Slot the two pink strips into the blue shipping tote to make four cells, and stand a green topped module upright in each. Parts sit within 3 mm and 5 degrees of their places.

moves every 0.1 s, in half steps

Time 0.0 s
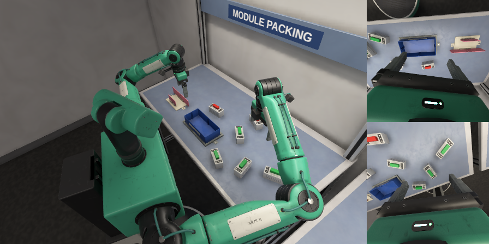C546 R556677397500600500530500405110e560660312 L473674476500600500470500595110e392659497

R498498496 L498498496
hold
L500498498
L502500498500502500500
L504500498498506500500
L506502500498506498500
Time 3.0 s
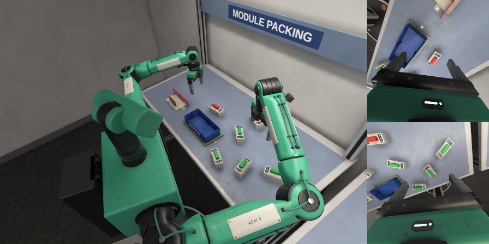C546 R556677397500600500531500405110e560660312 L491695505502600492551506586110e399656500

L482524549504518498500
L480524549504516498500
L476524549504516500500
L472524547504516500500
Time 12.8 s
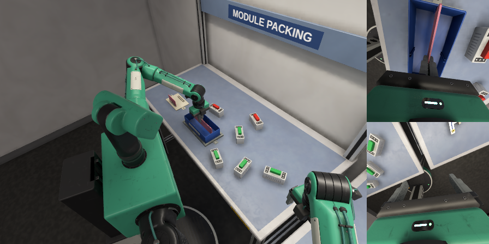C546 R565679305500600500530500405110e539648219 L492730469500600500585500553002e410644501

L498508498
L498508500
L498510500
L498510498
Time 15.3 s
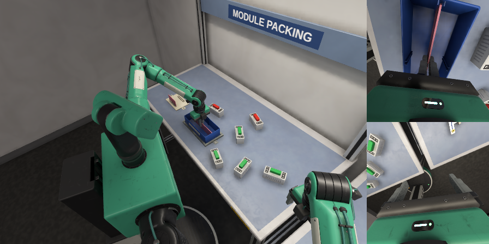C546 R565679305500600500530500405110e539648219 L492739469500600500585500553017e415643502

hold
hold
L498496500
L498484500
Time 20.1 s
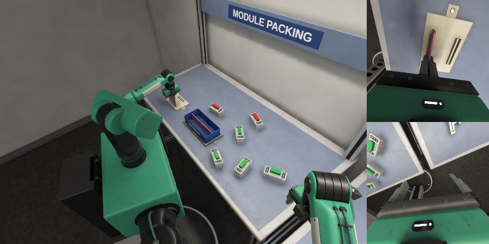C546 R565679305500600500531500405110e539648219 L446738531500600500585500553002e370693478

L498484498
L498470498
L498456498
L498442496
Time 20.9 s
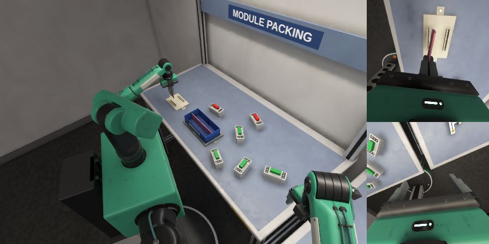C546 R565679305500600500530500405110e539647219 L447717529500600500592500538002e372689481

L520470463500536500500
L530484453500536500500
L536494444500536500500
L538498440500536500500
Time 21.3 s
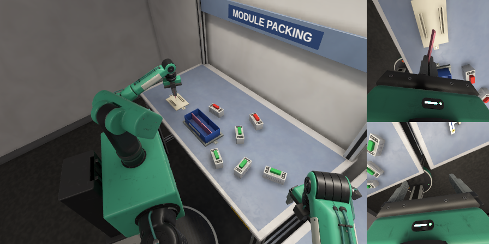C546 R565679305500600500530500405110e539647219 L454714518500600500599500511002e373687482

L535498438500536500500
L535498436498536500500
L535498438498534498500
L535500438498534498500e513478515
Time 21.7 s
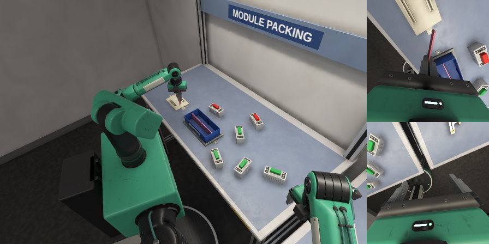C546 R565679305500600500531500405110e539647219 L463715505500600500599500484002e375685484

L535500438500536500500
L537500438500536500500
L538498440500536498500
L538500440500536498500
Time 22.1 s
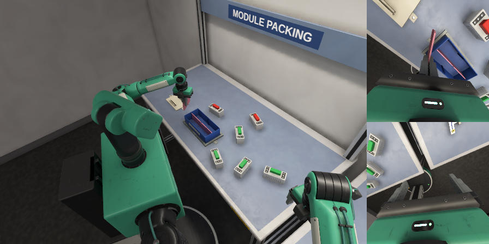C546 R565679305500600500530500405110e539648219 L471715492500600501590500457002e379679489

L537502438498536500500
L537500438498536500500
L537500438500534498500
L535500438500534498500
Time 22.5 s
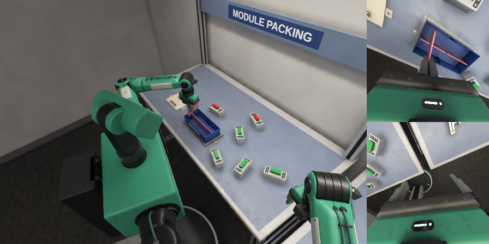C546 R565679305500600500530500405110e539648219 L480716478500600501575501434002e388670495

L536502440498536500500
L534504445498534500500
L528514455500528498500
L521522465500522498500
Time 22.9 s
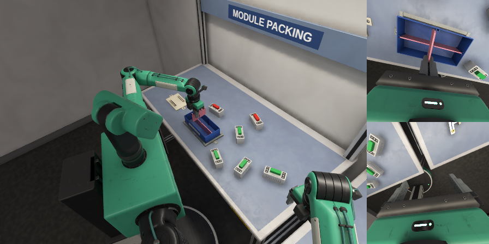C546 R565679305500600500531500405110e539648219 L487718467500600500558501418002e399657500

L509524482500514498500
L502522494500508498500
L498512498
hold
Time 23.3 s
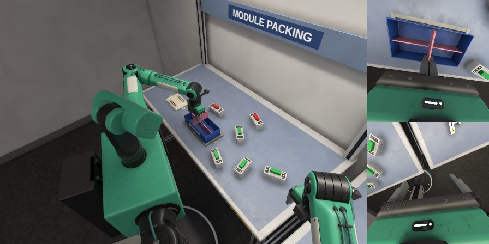C546 R564679305500600500531500405110e539648219 L488722466500600500553500415002e402654501

hold
L498498500
L498502500
L498508500
L500510498
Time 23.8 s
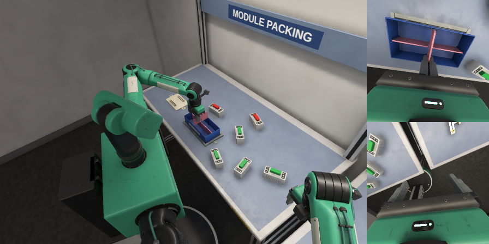C546 R565679305500600500530500405110e539648219 L488724466500600500553500415002e402654501

L500508498
L498508500500500500500
L498510500
L498510498
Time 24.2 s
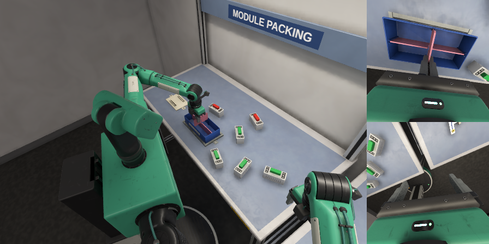C546 R565679305500600500530500405110e539648219 L488726466500600500553500415002e403653501

L498510498
L498510498
L498510500
L498510500
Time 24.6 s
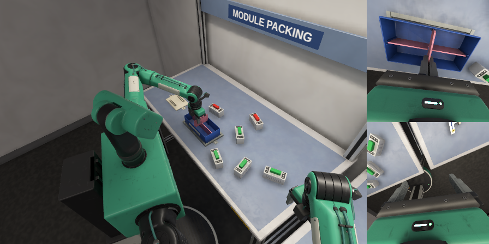C546 R565679305500600500531500405110e539648219 L488729466500600500553500415002e404653501

L498508498
L498508498
L498510500
L498510500
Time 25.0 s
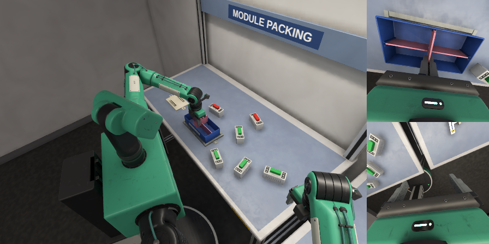C546 R565679305500600500530500405110e539648219 L488731466500600500553500415002e405652501

L498508498
L498508498
L498510498
L498510498
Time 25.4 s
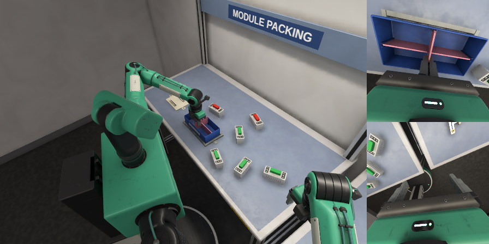C546 R565679305500600500530500405110e539648219 L488734466500600500553500415002e406652501

L498508500
L498508500
L498508498e512482502
L498510498e518484501
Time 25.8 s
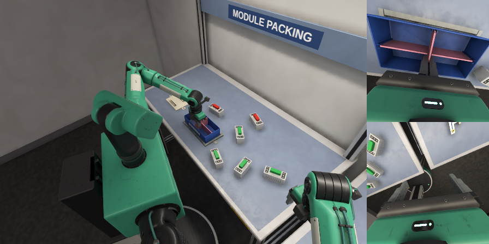C546 R565679305500600500530500405110e539648219 L488736466500600500553500415002e407650501

L498508498e512486502
L498510498e514490501
L500508500
L498510500
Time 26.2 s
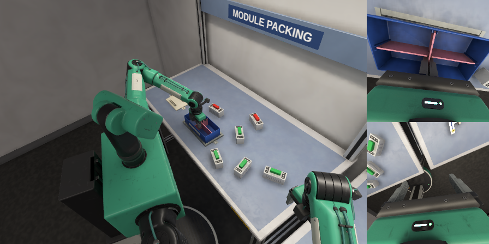C546 R565679305500600500530500405110e539648219 L488739466500600500553500415002e409649502

L498510500
L498508498
L498506498500500500500
hold
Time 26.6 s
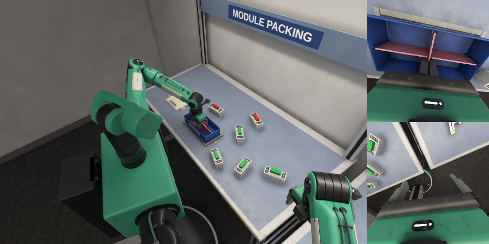C546 R564679305500600500531500405110e539648219 L488739466500600500553500415002e410648502

hold
L498498500500500500500
hold
hold
hold
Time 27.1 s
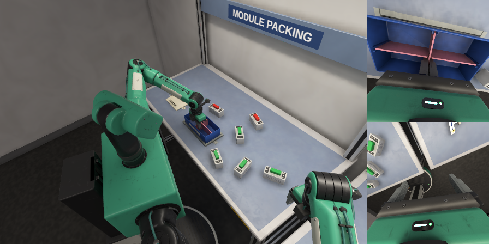C546 R565679305500600500530500405110e539648219 L488739466500600500553500415002e410648502

L498500498500500500518
hold
hold
hold
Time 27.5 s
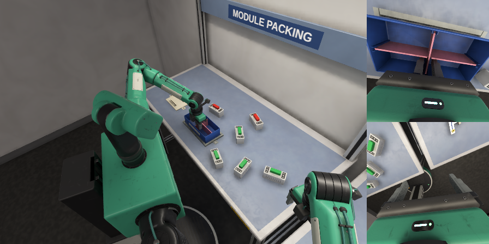C546 R565679305500600500530500405110e539648219 L488740466500600500553500415020e411648502

R498500500 L498496500
R500508506500496500500 L498486498
R507522514500492500500 L496474498
R513540525500486500500 L498458498
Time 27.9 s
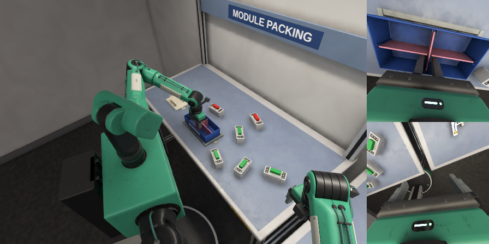C546 R566683308500600500535500406110e540648220 L488736466500600500553500415020e408649502

R518556537500480500460 L498442500
R522566543500478500460 L494428504
R524568545502476498460 L488424508
R522568547502474498460 L479422525
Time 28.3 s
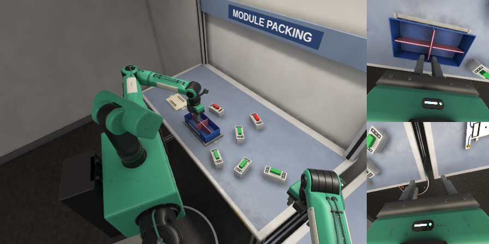C546 R571698318500600500551500414059e546654227 L486720468500600500553500415020e400656500

R522570547500474500477e530522545 L470422541500500500540
R522568547500476500500 L460432552500500500540e455572478
R522564545502478498500 L456444556500500502540
R520558539502480498500 L460456550500500502540
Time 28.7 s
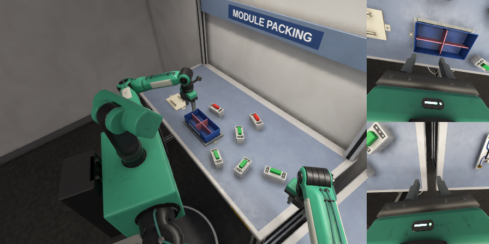C546 R576713328500600500566500425046e552659237 L478706479500600500553499415072e390673495

R517550529500482498500 L466466539500500502540
R513534519500488498500 L475474529500500502527
R506520512502492500500 L485484519e492498498
R502508504 L492492508e496490502
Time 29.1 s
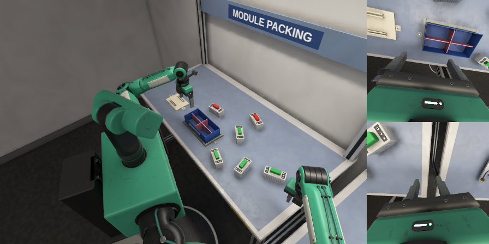C546 R579720333500600500572500431046e554663242 L474702485500600499553499415110e387678493

Le500488504
hold
hold
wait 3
L500496496
